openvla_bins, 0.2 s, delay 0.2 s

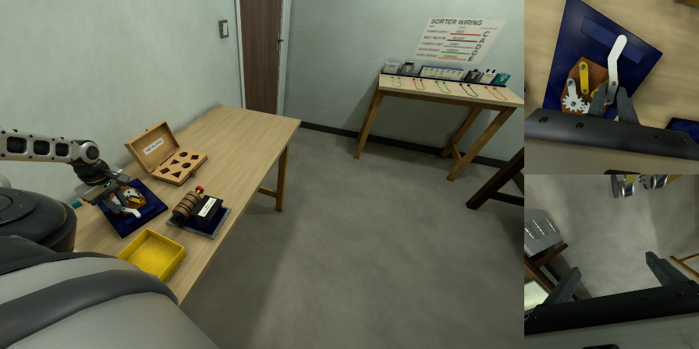R 392 79 23, 0 75 66, -82 -38 42, 110. L -449 101 636, 0 75 67, -44 60 -67, 20. Base. Head 34 42. Camera 541, 0 -75 -66

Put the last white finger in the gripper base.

128 128 128 128 128 128 255 128 111 113 128 128 128 47 128 128 128 128 128
